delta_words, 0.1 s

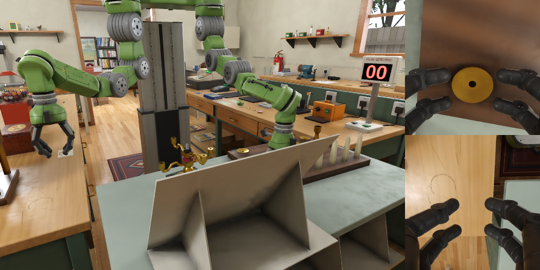R -461 291 713, 0 100 0, 89 0 45, 29, tips 18 -23 147, 18 22 147, -18 22 147, -18 -22 147. L 263 416 782, 0 100 0, 81 0 59, 46, tips 19 31 130, 18 -31 130, -18 -31 131, -18 31 130. Base. Camera 1321, -1 33 94, 100 2 0

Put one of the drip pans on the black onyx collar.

R right 0 tipaway 0 open 1t500500499i500500500m500500500r500500500 L right 3 down 12 near 2 tipaway 0 close 1t500500500i500500500m500500500r500500500 B500500500
